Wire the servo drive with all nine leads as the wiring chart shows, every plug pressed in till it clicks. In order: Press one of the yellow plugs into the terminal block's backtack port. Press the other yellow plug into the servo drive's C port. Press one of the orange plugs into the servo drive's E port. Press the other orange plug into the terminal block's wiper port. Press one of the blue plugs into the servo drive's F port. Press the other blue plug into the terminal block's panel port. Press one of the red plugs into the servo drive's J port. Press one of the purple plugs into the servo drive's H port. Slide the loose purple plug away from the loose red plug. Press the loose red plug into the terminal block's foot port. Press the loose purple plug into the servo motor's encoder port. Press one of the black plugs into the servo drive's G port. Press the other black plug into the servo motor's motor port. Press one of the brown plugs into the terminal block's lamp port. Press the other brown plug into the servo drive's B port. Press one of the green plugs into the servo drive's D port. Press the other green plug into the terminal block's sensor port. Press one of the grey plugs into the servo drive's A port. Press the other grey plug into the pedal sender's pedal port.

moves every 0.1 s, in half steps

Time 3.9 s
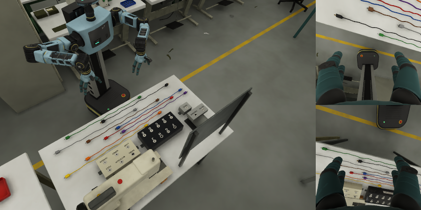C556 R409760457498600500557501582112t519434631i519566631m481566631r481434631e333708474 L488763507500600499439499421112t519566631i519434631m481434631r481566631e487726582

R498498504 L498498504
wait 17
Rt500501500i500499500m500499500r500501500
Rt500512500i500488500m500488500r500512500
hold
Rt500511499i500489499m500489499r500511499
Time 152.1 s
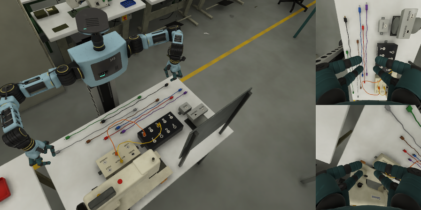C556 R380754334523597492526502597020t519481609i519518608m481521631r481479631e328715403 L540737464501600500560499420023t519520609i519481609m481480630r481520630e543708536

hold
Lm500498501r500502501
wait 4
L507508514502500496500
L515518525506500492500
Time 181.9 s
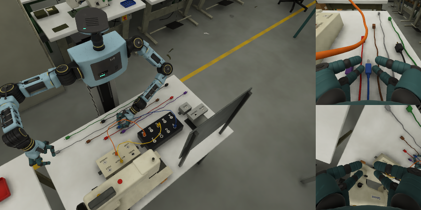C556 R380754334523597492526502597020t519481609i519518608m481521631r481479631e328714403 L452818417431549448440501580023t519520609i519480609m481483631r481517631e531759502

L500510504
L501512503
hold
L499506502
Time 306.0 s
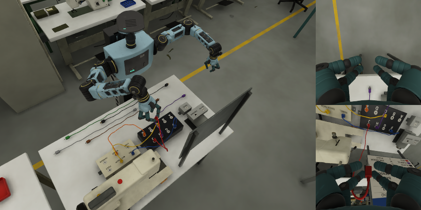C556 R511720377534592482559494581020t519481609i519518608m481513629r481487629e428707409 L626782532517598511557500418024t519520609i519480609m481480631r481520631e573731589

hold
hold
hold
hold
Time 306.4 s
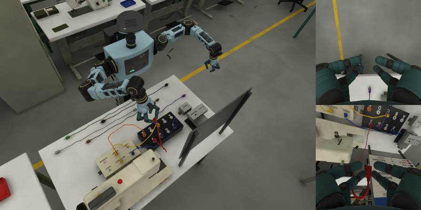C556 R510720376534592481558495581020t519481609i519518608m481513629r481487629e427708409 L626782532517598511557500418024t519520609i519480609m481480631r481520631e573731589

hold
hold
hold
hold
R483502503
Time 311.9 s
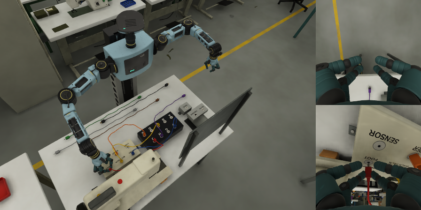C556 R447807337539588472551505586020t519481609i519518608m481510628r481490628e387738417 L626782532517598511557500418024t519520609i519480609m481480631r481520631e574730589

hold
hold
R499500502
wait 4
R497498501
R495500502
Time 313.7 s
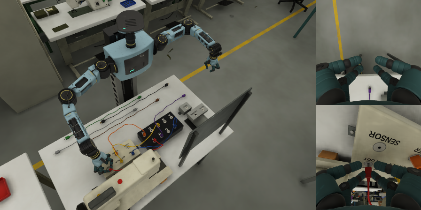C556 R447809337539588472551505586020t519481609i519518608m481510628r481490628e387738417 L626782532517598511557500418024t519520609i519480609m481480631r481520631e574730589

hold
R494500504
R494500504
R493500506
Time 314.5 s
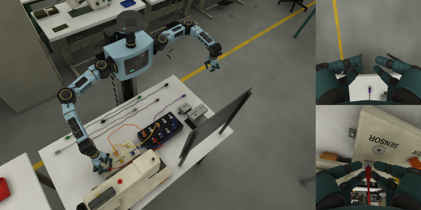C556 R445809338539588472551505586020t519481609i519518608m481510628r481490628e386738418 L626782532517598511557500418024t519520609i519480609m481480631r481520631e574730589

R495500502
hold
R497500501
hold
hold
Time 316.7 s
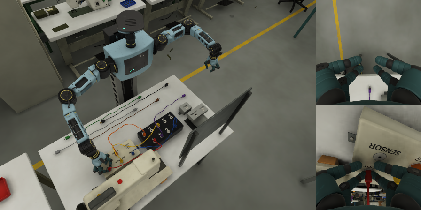C556 R445812338539588472551505586020t519481609i519518608m481510628r481490628e386739417 L626782532517598511557500418024t519520609i519480609m481480631r481520631e574730588

R500510500
R500510500
R500512500
R499512502501500498500
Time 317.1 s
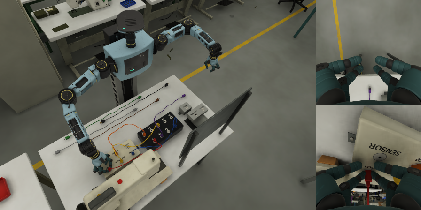C556 R445812338539588472551505586020t519481608i519517607m481510628r481489628e387739417 L626782532517598511557500418024t519520609i519480609m481480631r481520631e574730588

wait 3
R498504499
R500506500
R499504502
R499502502
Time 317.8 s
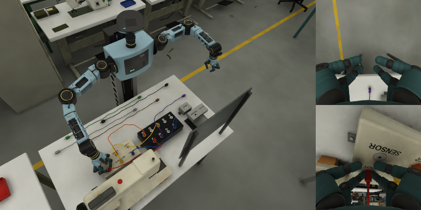C556 R445812338539588472551505586020t519481608i519517607m481510628r481489628e386739417 L626782532517598511557500418024t519520609i519480609m481480631r481520631e574730588

R499500502
R499498502
hold
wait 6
Rm500508499r500493499
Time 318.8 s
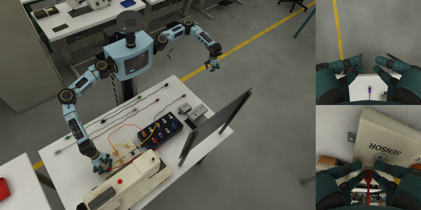C556 R445812338539588472551505586020t519481608i519517607m481510628r481490628e386739417 L626782532517598511557500418024t519520609i519480609m481480631r481520631e574730589

Rm500507498r500493498
Rm500507498r500493498
R499498502m500509499r500491499
Rm500506501r500493501
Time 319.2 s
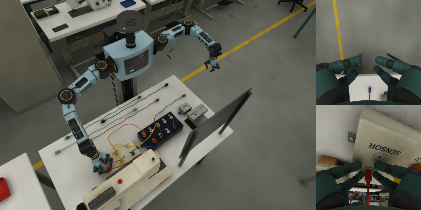C556 R445812338539588472551504586020t519481609i519518608m481518626r481482626e386739417 L626782532517598511557500418024t519520609i519480609m481480631r481520631e574730589

Rr500496501
Rm500501501r500499501
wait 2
R499496502 L499496502
R499484502e503486499 L499486502e501486498
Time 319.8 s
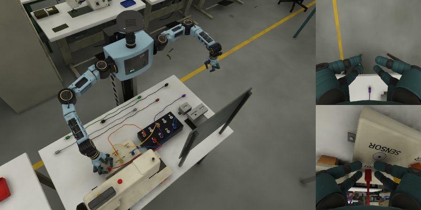C556 R445812338539588472551504586020t519481609i519518608m481522627r481478627e386739417 L626782532517598511557500418024t519520609i519480609m481480631r481520631e574730589

R499468502m500499501r500501501e503468499 L499468502e501470498
R499452502m500499502r500501502e503452499 L499452502e501452498
R499438502m500499503r500501503e501442498 L499438502e501444498
R499428502e500440500 L499430502e501442498
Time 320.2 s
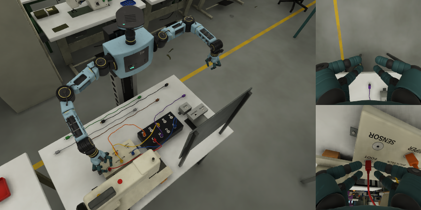C556 R445804338539588472551504586020t519481609i519518608m481521630r481479630e386732418 L626774532517598511557500418024t519520609i519480609m481480631r481520631e574724589

R499432502m500500502e500442500 L499434502e501442498
R499438502e500444500 L497438501e501444498
R499446502e503446499 L497446501e501446498
R499446502e503446499 L499444502e501446498
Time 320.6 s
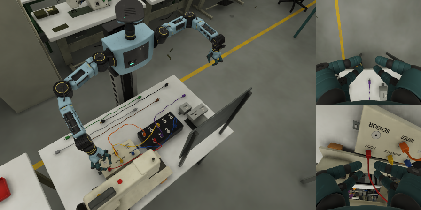C556 R445793338539588472551504586020t519481609i519518608m481521631r481479631e386723418 L626763532517598511557500418024t519520609i519480609m481480631r481520631e574714588

R499446502e503446499 L499444502e501444498
R499448502e504444497 L499448502e501444498
R499456502e504448495 L499458502e500446500
R499472502 L499474502
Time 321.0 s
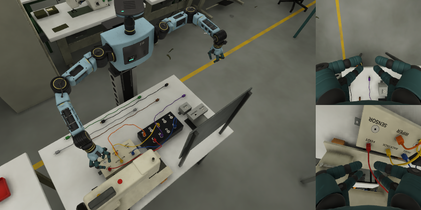C556 R445786338539588472551504586020t519481609i519518608m481521631r481479631e386714418 L626756532517598511557500418024t519520609i519480609m481480631r481520631e574705588

R499486502
hold
hold
hold
L485504495502500496500
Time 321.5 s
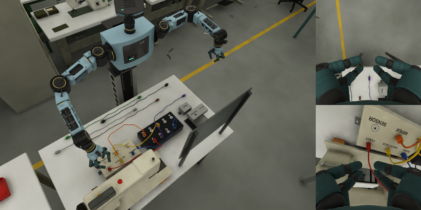C556 R445785338539588472551504586020t519481609i519518608m481521631r481479631e386712417 L626755532517598511557500418024t519520609i519480609m481480631r481520631e574703588

L472510485506500492500
L455522468509500485500
L443532456514500480500
L431542445517500477500
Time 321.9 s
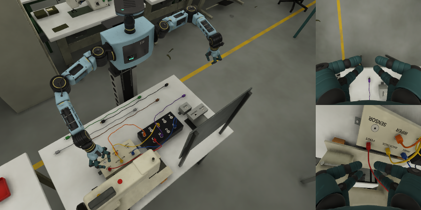C556 R445785338539588472551504586020t519481609i519518608m481521631r481479631e386712417 L621758528524596516557500418024t519520609i519480609m481480631r481520631e574704588

L424550440519500474500
L421554437520502472500
L420556436521502470500
L420560436521502470500e544566406
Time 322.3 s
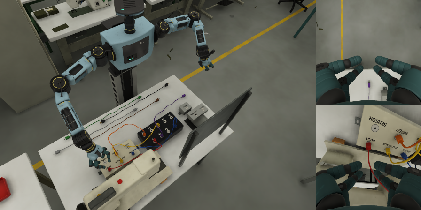C556 R445785338539588472551504586020t519481609i519518608m481521631r481479631e386712417 L608766517539588527556500417024t519520609i519480609m481480631r481520631e581710579

L419566438521500470500
L420568440518500471500e530572384
L422572441516500475500e528546370
L422574444518502475500e524518350
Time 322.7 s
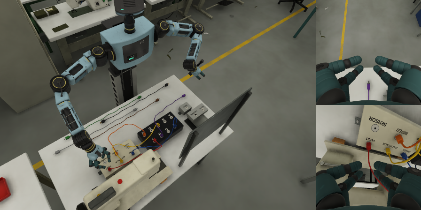C556 R445785338539588472551504586020t519481609i519518608m481521631r481479631e386711417 L595778507552577536557500418024t519520609i519480609m481480631r481520631e586721560

R499498502 L424576445519502474500e514502334
L429580449519502474500e495506327
L434586452517500473500e472522333
L443590456516500475500e456540349
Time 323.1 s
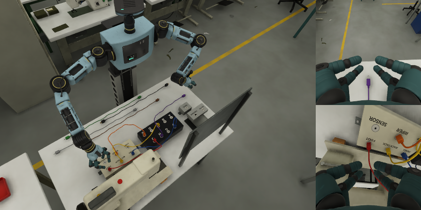C556 R445785338539588472551504586020t519481609i519518608m481521631r481479631e386711417 L583791498563564544556501417024t519520609i519480609m481480631r481520631e587723532

L450592461515500476500
L461592471513502482500e439550394
L471590482508502488500e442542420
L483576490503502493500
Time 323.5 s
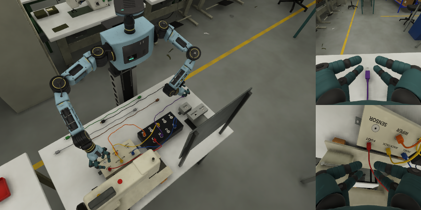C556 R445785338539588472551504586020t519481609i519518608m481521631r481479631e386711418 L577806492571551549556501417024t519520609i519480609m481480631r481520631e577732513

L489560495
L492538498
L496520500500500500500
hold
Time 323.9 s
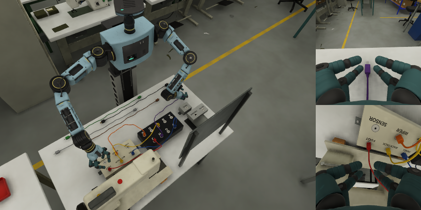C556 R445785338539588472551504586020t519481609i519518608m481521631r481479631e386711417 L575814491572549549556501417024t519520609i519480609m481480631r481520631e572736509

hold
hold
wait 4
L502500505
hold
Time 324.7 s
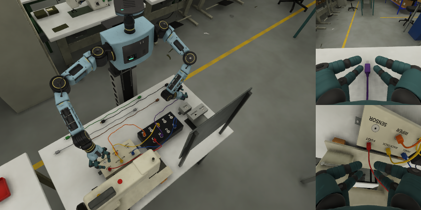C556 R445785338539588472551504586020t519481609i519518608m481521631r481479631e386711417 L575814491572549550556501417024t519520609i519480609m481480631r481520631e572736509

hold
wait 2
L501500503
L502504505498498499500
L503508508498496499500
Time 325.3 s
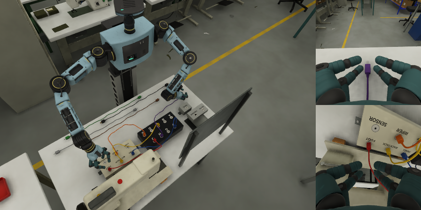C556 R445785338540588472551504586020t519481609i519518608m481521631r481479631e386711417 L575815492571549550557501418024t519520609i519480609m481480631r481520631e572737509

L503510508
L502512505
L501512503
L500512500
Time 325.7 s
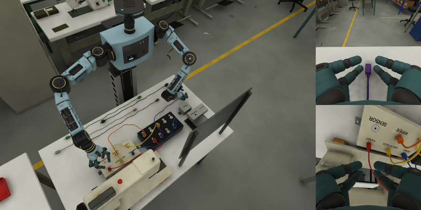C556 R445785338539588472551504586020t519481609i519518608m481521631r481479631e386711417 L576817492571549551558500418024t519520609i519480609m481480631r481520631e571738509

L500512500
L499512502
L499514502
L501512503
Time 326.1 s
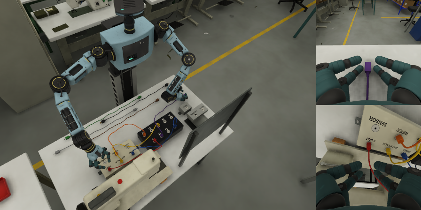C556 R445785338539588472551504586020t519481609i519518608m481521631r481479631e386711417 L575819492571549551558500418024t519520609i519480609m481480631r481520631e570739509

L501508503
hold
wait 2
L500502504
hold
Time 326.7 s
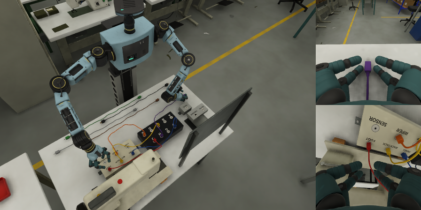C556 R445785338539588472551504586020t519481609i519518608m481521631r481479631e386711417 L576820492571549550558500418024t519520609i519480609m481480631r481520631e570740509

hold
hold
hold
Lm500513497r500488498
Lm500516494r500484494
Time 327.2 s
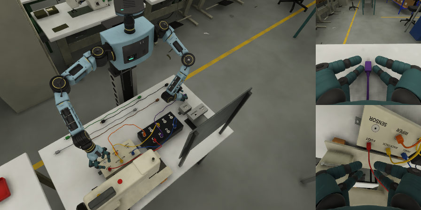C556 R445785338539588472551504586020t519481609i519518608m481521631r481479631e386711417 L576820492571549550558500418024t519520609i519480609m481486630r481515630e570740509

Lm500516494r500484494
Lm500516493r500484493
hold
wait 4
L500486504498500504500
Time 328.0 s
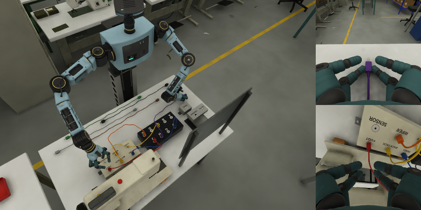C556 R445785338539588472551504586020t519481609i519518608m481521631r481479631e386711417 L576820492571549550558500418024t519520609i519480609m481487629r481514630e570740509

L504470506496500505500
L506450507494500508500
L506434505490500513500
L510420502486500520500
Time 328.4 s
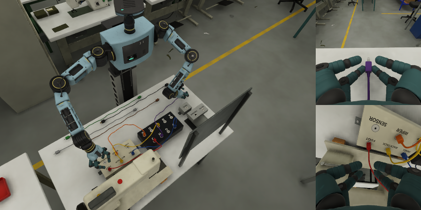C556 R445785338540588472551504586020t519481609i519518608m481521631r481479631e386711417 L576813493569554548558500418024t519520609i519480609m481487629r481514630e575734512

L512412499482498525500
L513408495478498527500
L514410493478498529500
L517414488477500531500
